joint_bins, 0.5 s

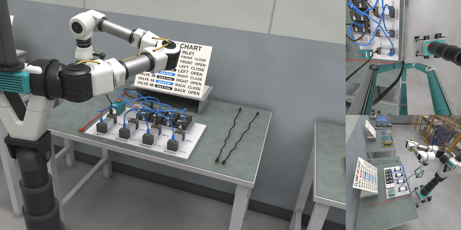R joints 93 42 -74 124 -85 102 119, 371 -85 1156, 11 3 -99, -80 60 -8, 3, tips 0 -10 200, 5 4 198, -5 5 199. Torso joints 451. Base. Camera -934 -678 1803, 86 14 -48, 18 -98 5

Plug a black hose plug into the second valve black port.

156 146 116 108 147 133 42 0 128 128 128 128 128 128 128 128 128 128 128 128 128
